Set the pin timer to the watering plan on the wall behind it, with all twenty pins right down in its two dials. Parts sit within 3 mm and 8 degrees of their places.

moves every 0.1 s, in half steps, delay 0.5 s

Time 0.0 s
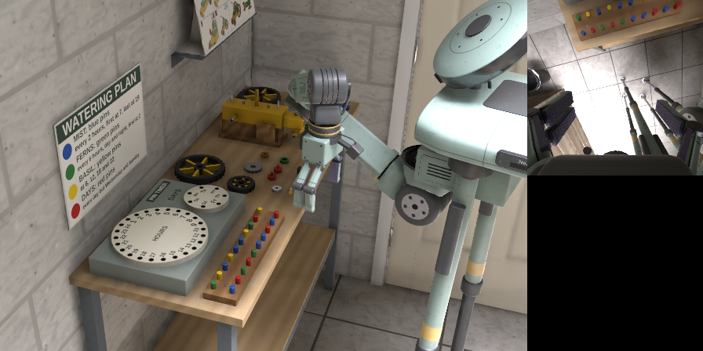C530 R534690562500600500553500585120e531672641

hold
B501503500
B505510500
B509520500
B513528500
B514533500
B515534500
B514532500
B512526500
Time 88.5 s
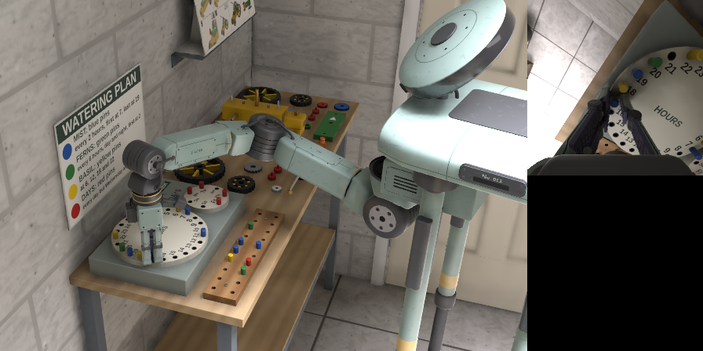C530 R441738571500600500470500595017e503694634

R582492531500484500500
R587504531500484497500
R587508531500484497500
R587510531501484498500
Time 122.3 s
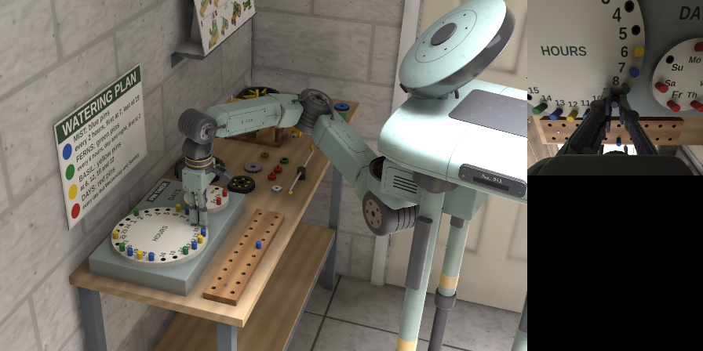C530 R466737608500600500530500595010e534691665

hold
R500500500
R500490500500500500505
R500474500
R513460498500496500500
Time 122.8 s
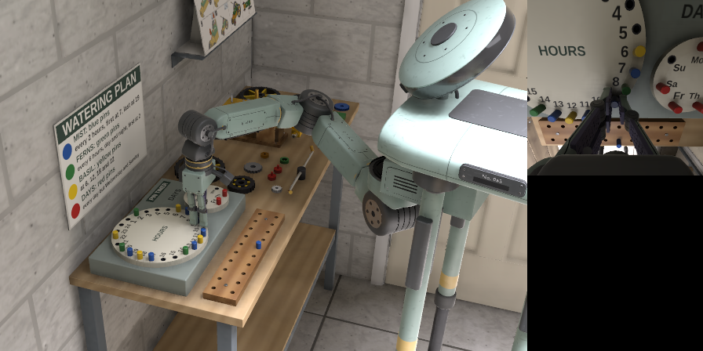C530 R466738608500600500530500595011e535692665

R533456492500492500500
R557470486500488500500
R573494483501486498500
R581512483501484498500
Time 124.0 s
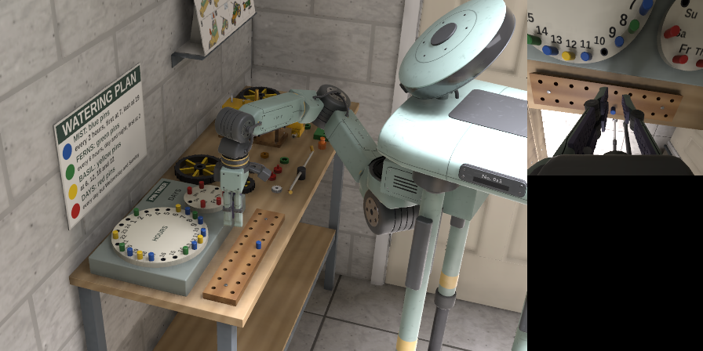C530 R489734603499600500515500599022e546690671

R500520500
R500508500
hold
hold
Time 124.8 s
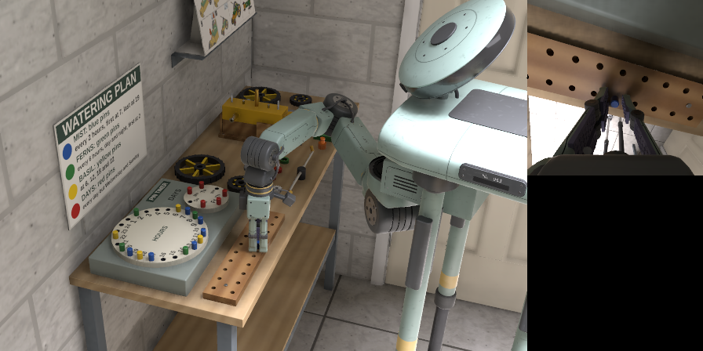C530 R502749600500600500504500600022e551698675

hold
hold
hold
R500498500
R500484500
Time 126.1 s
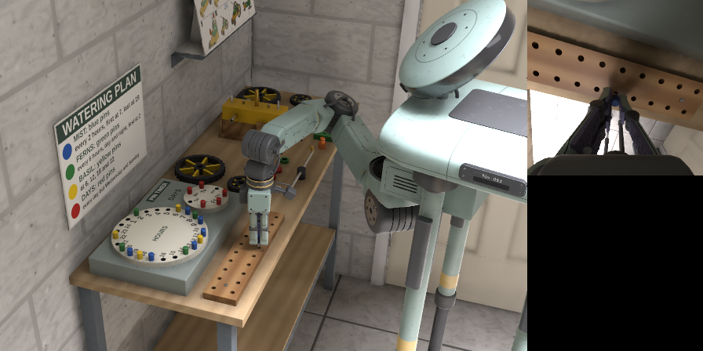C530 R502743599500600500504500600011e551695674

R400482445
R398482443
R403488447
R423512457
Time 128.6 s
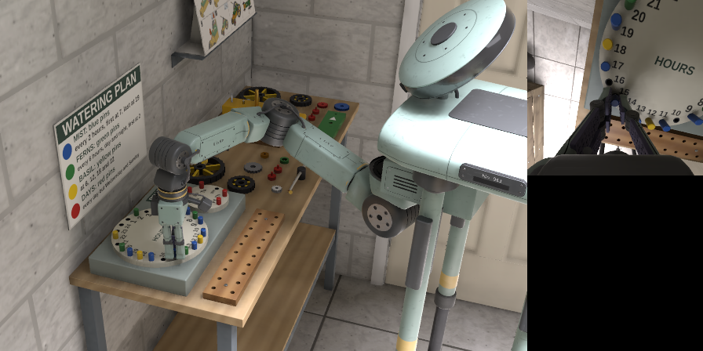C530 R455737573500600500504500600011e511688643

hold
hold
R500490500500500500505
R500472500
R502450501500502500500
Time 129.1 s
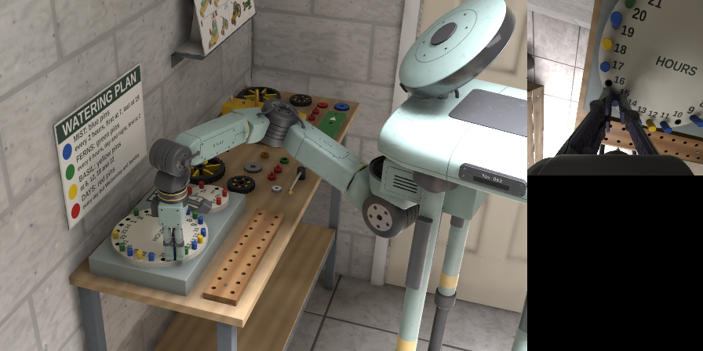C530 R455738573500600500504500600011e511689643

R504432501500506500500
R513420503500508500540
R525412508500508500540
R538414514500508500540
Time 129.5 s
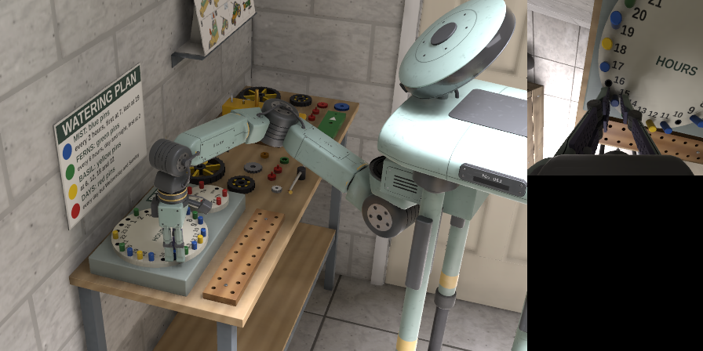C530 R455737573500600500504500600017e511689643

R551418518500510500540
R564430521501510498540
R573440523501508498540
R578450526500508497540
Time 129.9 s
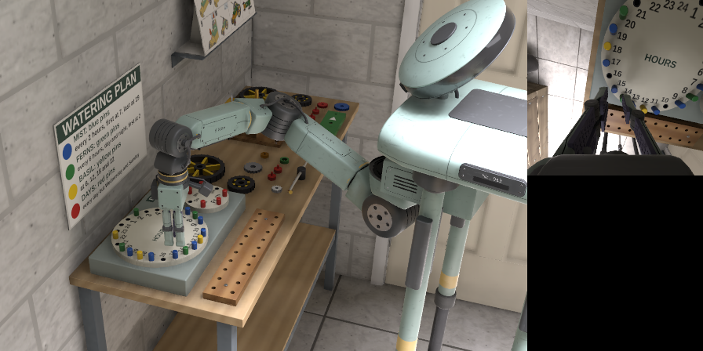C530 R456724573500600500508500600025e513682641

R584458528500510497540e561474537
R586466529500510500540
R590472530500508500535
R590478530500508497500
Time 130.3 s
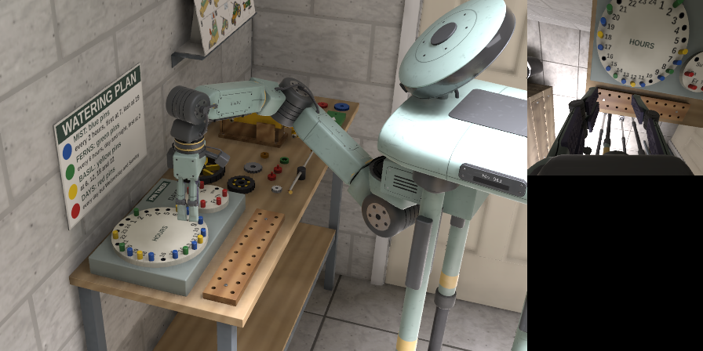C530 R466707577499600500514500599058e520674644

R586484529500510497500
R576488526500510497500
R564492521500508497500
R545496515500506497500
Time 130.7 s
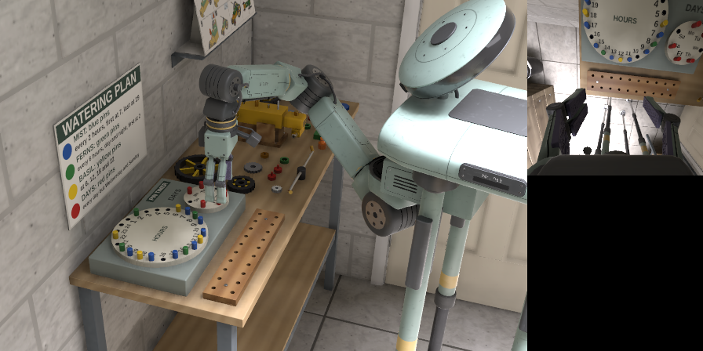C530 R483698582499600500521500598094e533669651

R526498509
R512498505
R504500501
hold
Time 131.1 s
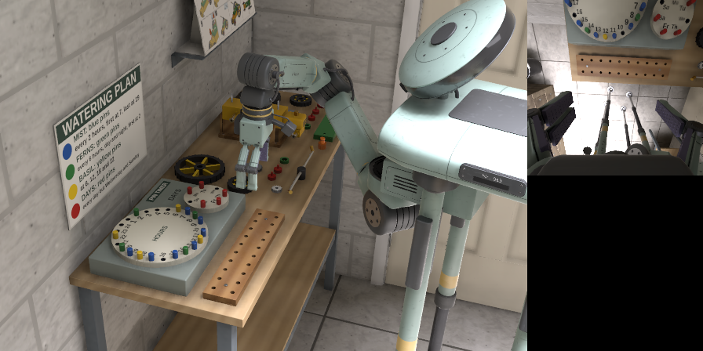C530 R501693588499600500527501596120e545668659

hold
R500500500
hold
hold
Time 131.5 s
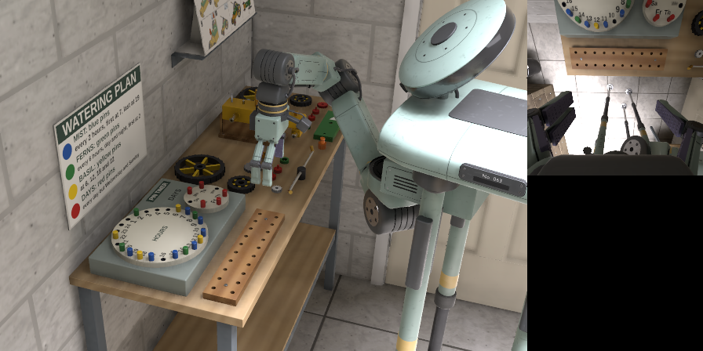C530 R508693590500600500530500595120e549669662

hold
hold
hold
hold
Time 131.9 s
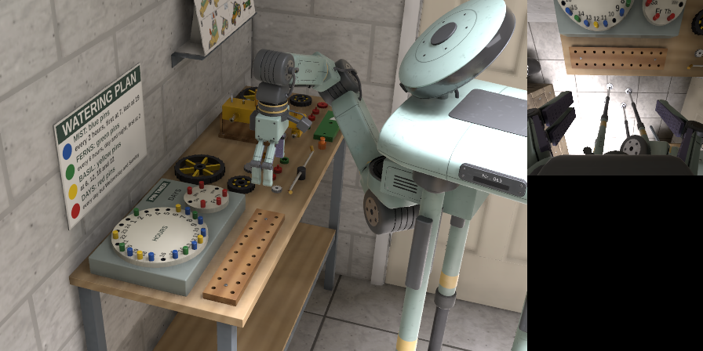C530 R508693590500600500530500596120e549669662

hold
hold
hold
hold
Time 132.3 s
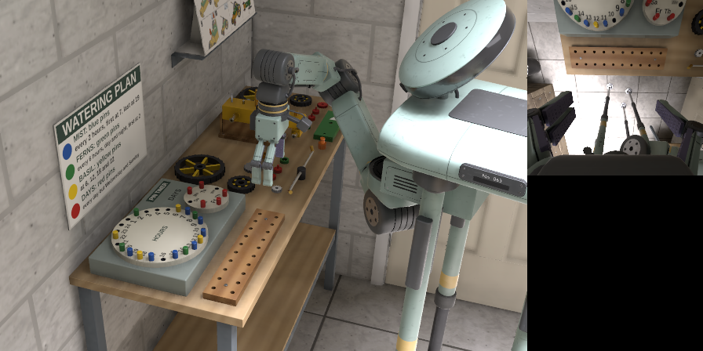C530 R508693591500600500530500596120e549669662

done
